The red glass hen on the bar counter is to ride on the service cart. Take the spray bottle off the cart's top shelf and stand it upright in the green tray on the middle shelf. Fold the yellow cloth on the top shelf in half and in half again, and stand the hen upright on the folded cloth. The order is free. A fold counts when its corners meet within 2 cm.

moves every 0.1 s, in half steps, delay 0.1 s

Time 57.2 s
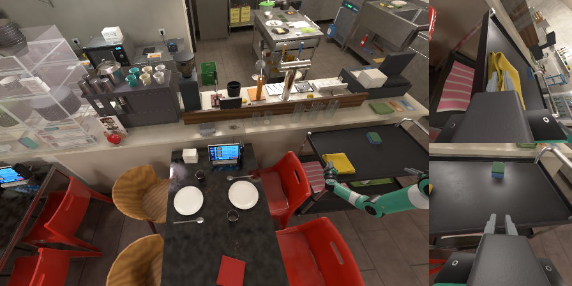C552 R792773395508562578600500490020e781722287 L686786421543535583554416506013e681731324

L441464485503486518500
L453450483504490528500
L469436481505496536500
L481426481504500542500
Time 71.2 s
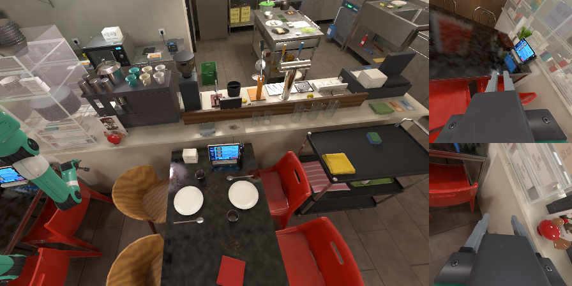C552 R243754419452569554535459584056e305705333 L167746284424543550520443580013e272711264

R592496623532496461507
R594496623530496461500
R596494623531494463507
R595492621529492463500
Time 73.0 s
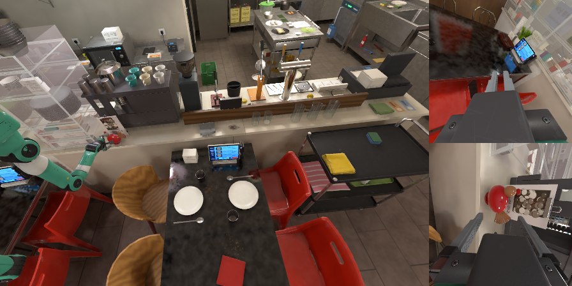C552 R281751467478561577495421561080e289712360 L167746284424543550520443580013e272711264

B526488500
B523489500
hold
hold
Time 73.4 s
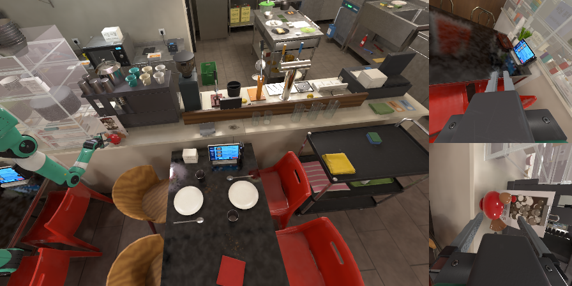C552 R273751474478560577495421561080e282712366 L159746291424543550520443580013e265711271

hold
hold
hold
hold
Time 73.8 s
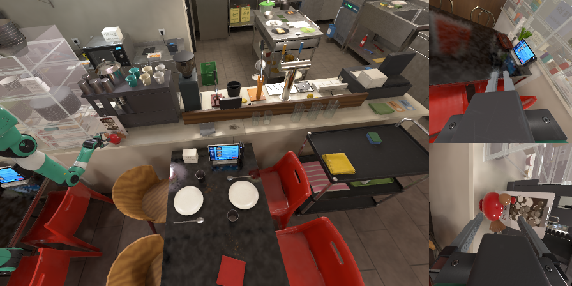C552 R273751474478561577495421561080e281712366 L159746291424543550520443580013e265711271

R498514512493504497500
R494530525487508492500
R490548542480512487500
R488558552473514484500
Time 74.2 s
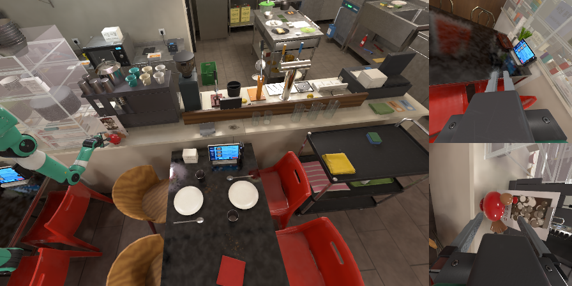C552 R273754476481564575495424564080e281712368 L159746291424543550520443580013e265711271

R489562558471514482500
R491564560469512484500
R492560554470508488500
R493556546472504492500
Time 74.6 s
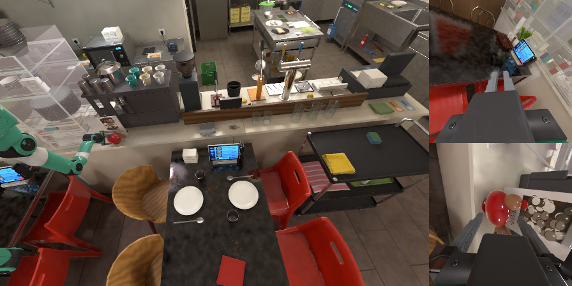C552 R271764485492576565494435575080e280710383 L159746291424543550520443580013e265711271

R495548535475502496500
R498542525477500497500
R498534516479500497500
R500528512482500499500
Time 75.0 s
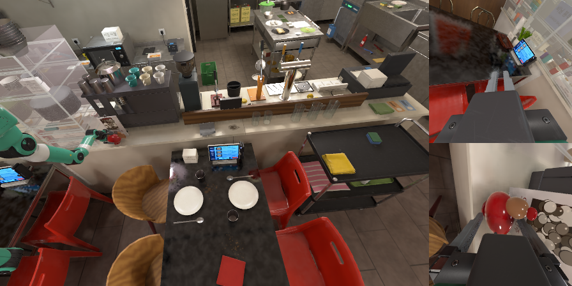C552 R270772491495584554493445584080e279705397 L159746291425543550520443580013e265711271

R499522508484500498500
R499518506486500498500
R499516506486500498500
R499516506486500498500
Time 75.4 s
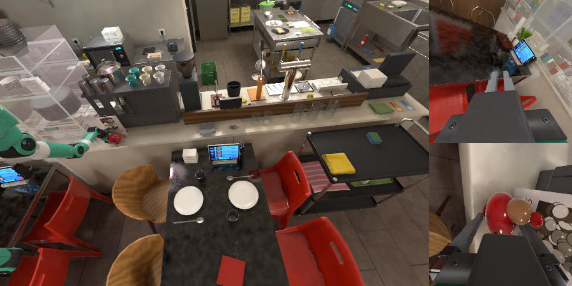C552 R270775492495588547493453588080e278700405 L159746291424543550520443580013e265711271

R499514506488500498500
R499514504488500498500
R499512504488500498500
R501510504490500500500
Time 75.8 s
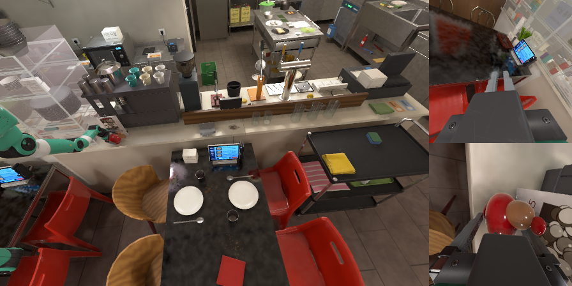C552 R270778493496591540492459591080e277696412 L159746291424543550520443580013e265711271

hold
hold
hold
R500500500498500500460
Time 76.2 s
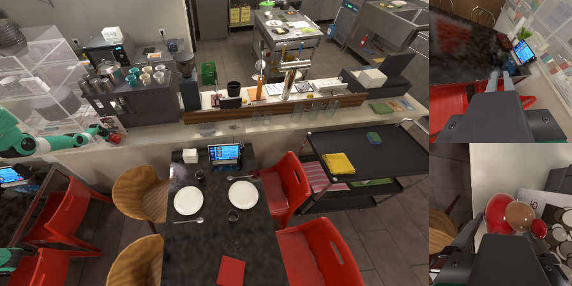C552 R270779493496593537492463592080e277691418 L159746291424543550520443580013e265711271

R500500500500500500460
R500500500500500500460
R500502498500500500490
R500502500500500500490
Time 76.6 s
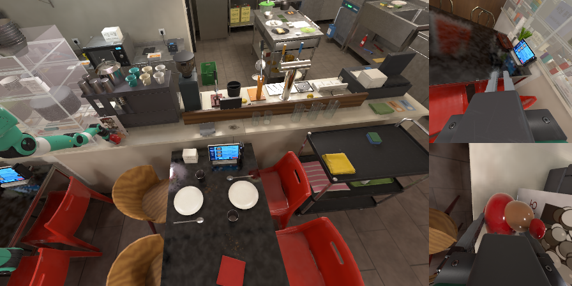C552 R270778494496593537492463592068e277691418 L159746291424543550520443580013e265711271

R500502498500500500490
hold
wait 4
R500496500504500499500
R500488498510500500500
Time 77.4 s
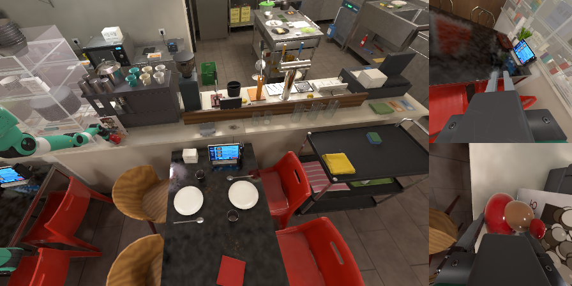C552 R270779494496593537492463593068e277691418 L159746291424543550520443580013e265711271

R500482498514500502500
R500474500518500501500
R500466498523500503500
R501460492525500502500
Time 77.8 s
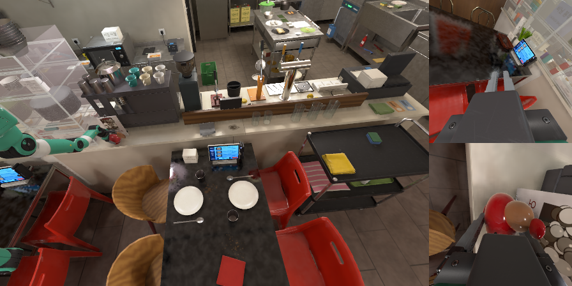C552 R270777493496591542492458590068e277696411 L159746291424543549520443580013e265711271

R501454478529500502500
R502446463531500503500
R504434447535500503500
R505424430537500504500
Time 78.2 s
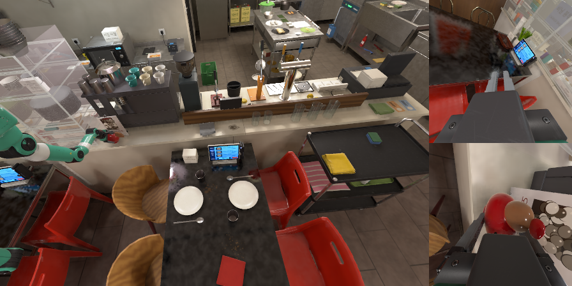C552 R270771490495584554493445583068e278705398 L159746291424543549520443580013e265711271

R508414418535500503500
R508410408533500503500
R508412406529500504500
R508420406525500502500
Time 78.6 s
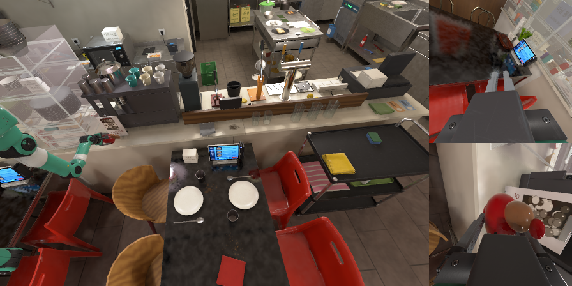C552 R271759478494572569494431572068e280711375 L159746291424543549520443580013e265711271

R506436420518500501500
R505450441512500502500
R503468465508500501500
hold
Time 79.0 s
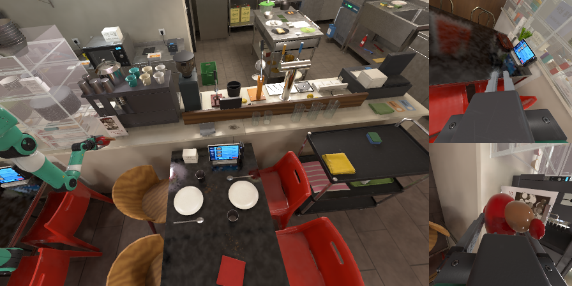C552 R272748464493564576495424564068e282711357 L159746291424543549520443580013e265711271

hold
hold
hold
R500496500
R500486500e500490498 L500490500e500490500
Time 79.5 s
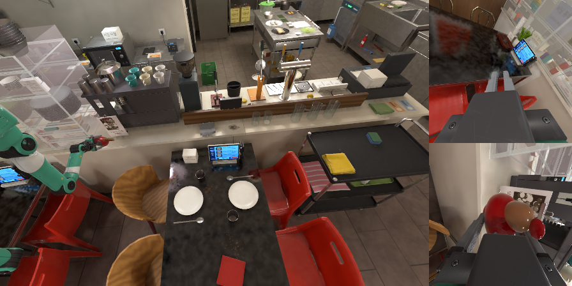C552 R272746462493563577495422563068e282711354 L159746291424543550520443580013e265711271

R500470500e500472498 L500474500e500472500
R500452500e500456500 L500454500e500456500
R500444500e500446500 L500444502e500446500
R500446500e500444500 L500446502e500444500
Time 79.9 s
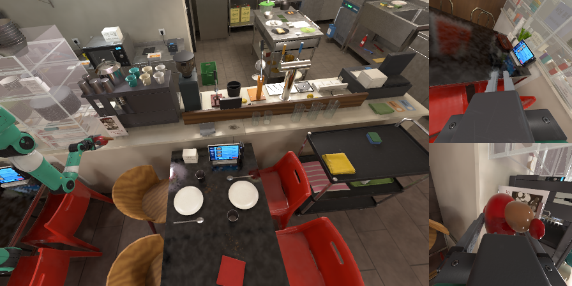C552 R272743462493563577495422563068e282708354 L159743291424543550520443580013e265708271

R500458500e500458500 L500460502e500458500
hold
L500492500
hold
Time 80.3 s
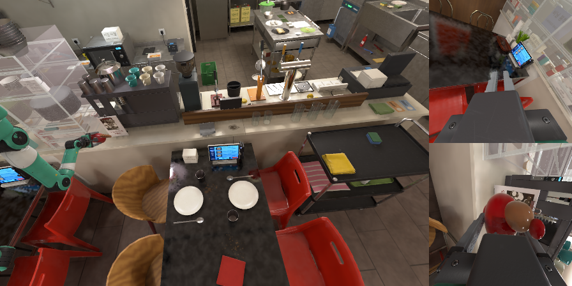C552 R272736462493563577495422563068e282701354 L159736291424543550520443580013e265701271

hold
hold
hold
B497499500
B491498499
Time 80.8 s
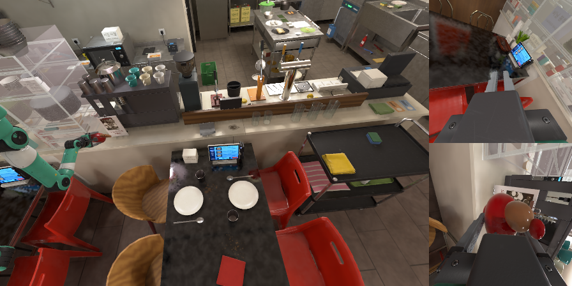C552 R272736462493563577495422563068e282701354 L159735291424543550520443580013e265701271

R502498502 B484497498
B477495498
B470493497
B464492497
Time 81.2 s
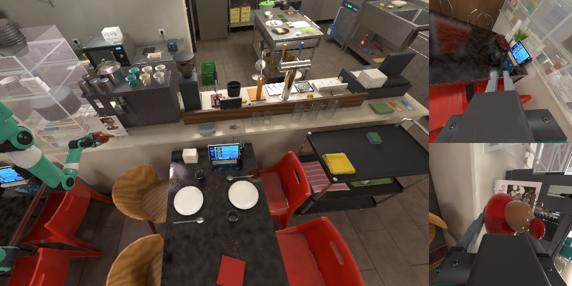C552 R280736462494563577495422563068e289701354 L166735291425543550520443580013e271701271

B459491496
B454490496
B448489495
B443488495
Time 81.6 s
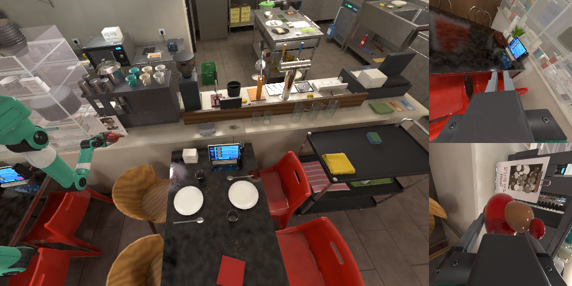C552 R300736461494563577496422563068e306701353 L184735291425543551521443579013e287701270

B439487494
B436486494
B433485493
B430485493
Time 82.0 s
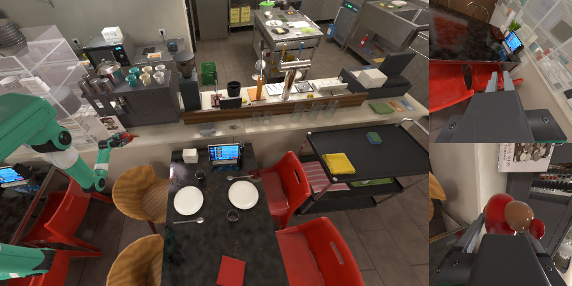C552 R329736459496563578497422563068e332701351 L210735292426543552523443579013e312701268

B428485493
B427484493
B427484493
B426484493
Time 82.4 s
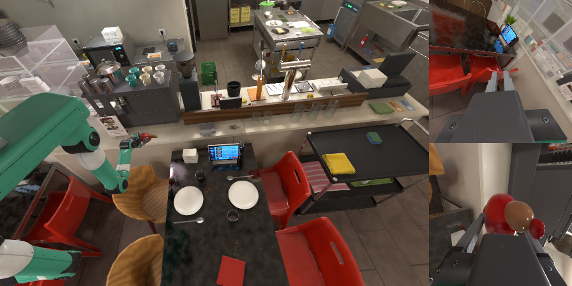C552 R363736457497563578498422563068e364701349 L241735291427543554524443579013e342701266

B427484493
B428484493
B430485494
B432486494
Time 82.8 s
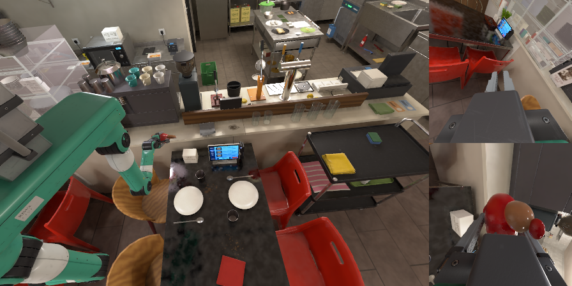C552 R397736453499563578500422563068e396701345 L272735291428543555526443578013e372701263

B435486494
B439486494
B443487494
B447489495
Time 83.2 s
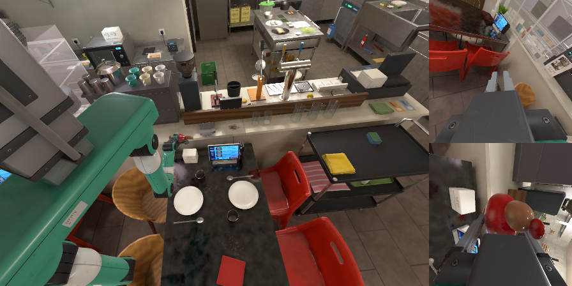C552 R427736450500563578501422563068e424701342 L299735289429543556527443578013e399701260

B452490496
B458491496
B464492496
B470493497
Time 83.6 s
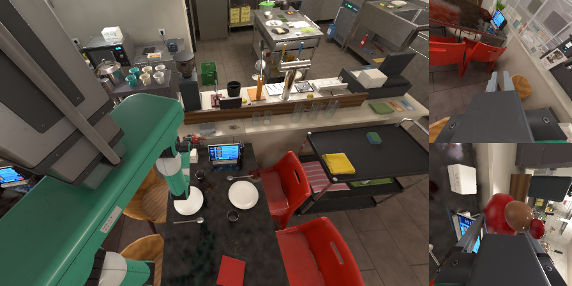C552 R449736447501563578501422563068e446701339 L318735288430543557528443577013e419701257

B476495498
B483496499
B490498499
B495499499
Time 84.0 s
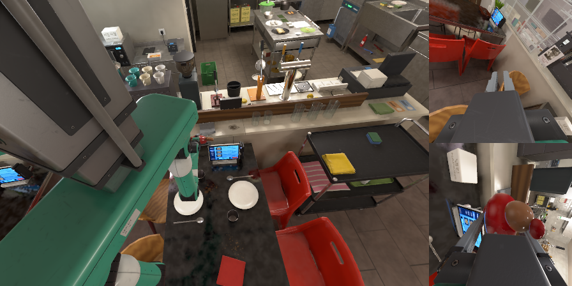C552 R459736445502563578502422563068e457701337 L328735287430543558529443577013e430701256

B496499499
B491497499
B484494499
B477491498
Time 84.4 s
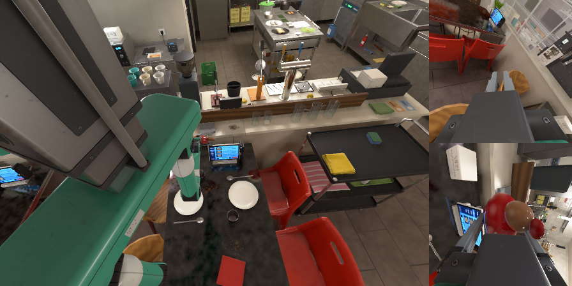C552 R462736445502563578502422563068e459701337 L330735287431543558529443577013e432701256

B471489497
B465488496
B460486495
B455484495
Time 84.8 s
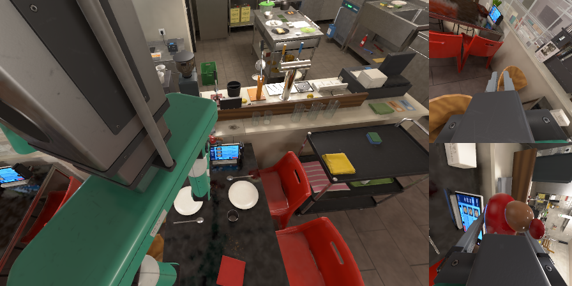C552 R477736445503563578503422563068e472701336 L343735288431543558530443577013e444701256

B450482495
B445480494
B441479493
B438478493
